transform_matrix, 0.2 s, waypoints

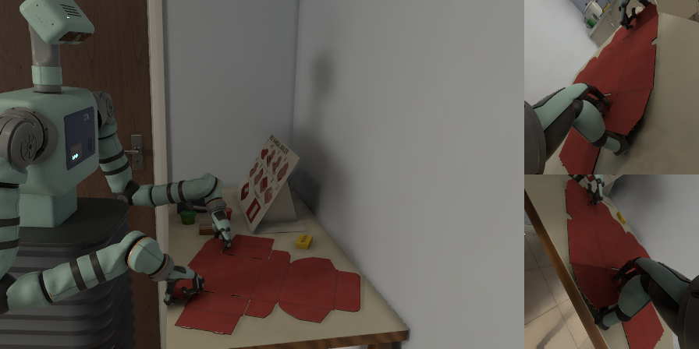R 362 -144 2, 9 6 -99, 84 54 10, 31, tips 13 10 91, 13 69 91, 5 37 62. L 427 154 1, 6 -8 -99, -54 84 -10, 30, tips 12 -10 91, 13 -68 92, 5 -37 62. Base. Camera 529 -1098 610, 1 96 -28, 100 0 3
right matrix: -0.540 0.838 0.086 0.362 0.842 0.537 0.056 -0.144 0.001 0.102 -0.995 0.002; gripper: 0.031; thumb: 0.013 0.010 0.091; index: 0.013 0.069 0.091; middle: 0.005 0.037 0.062
left matrix: -0.840 -0.539 0.056 0.427 -0.542 0.836 -0.084 0.154 -0.001 -0.101 -0.995 0.001; gripper: 0.030; thumb: 0.012 -0.010 0.091; index: 0.013 -0.068 0.092; middle: 0.005 -0.037 0.062
base: 0.000 0.000 0.000

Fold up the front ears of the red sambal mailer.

right matrix: -0.546 0.832 0.097 0.362 0.838 0.543 0.059 -0.134 -0.004 0.113 -0.994 0.012; gripper: 0.030; thumb: 0.013 0.010 0.090; index: 0.013 0.068 0.092
left matrix: -0.840 -0.539 0.056 0.427 -0.542 0.836 -0.089 0.144 0.001 -0.105 -0.994 0.011; gripper: 0.029; thumb: 0.013 -0.010 0.091; middle: 0.006 -0.037 0.063
base: 0.000 -0.001 0.000
